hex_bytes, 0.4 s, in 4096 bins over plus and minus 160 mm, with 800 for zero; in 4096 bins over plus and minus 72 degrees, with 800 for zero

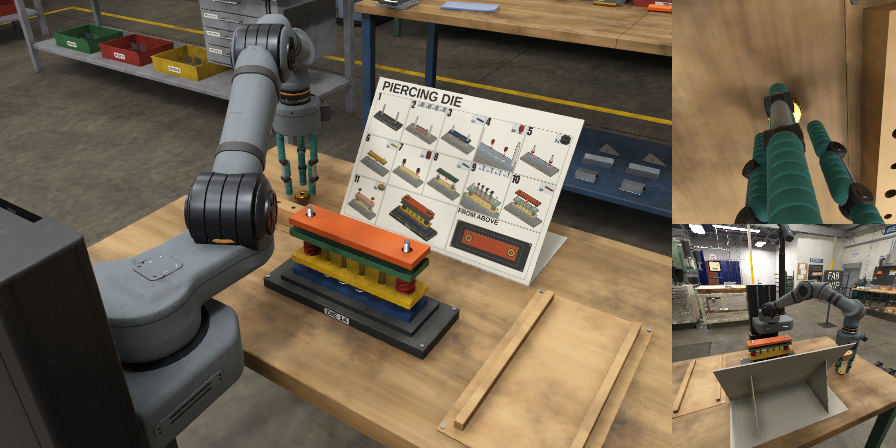R -98 648 1206, 0 100 1, -7 1 -100, 43. Base. Camera 686, -2 53 85, 100 3 0

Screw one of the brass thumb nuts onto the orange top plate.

7FC8048EC800800800AAC800800800
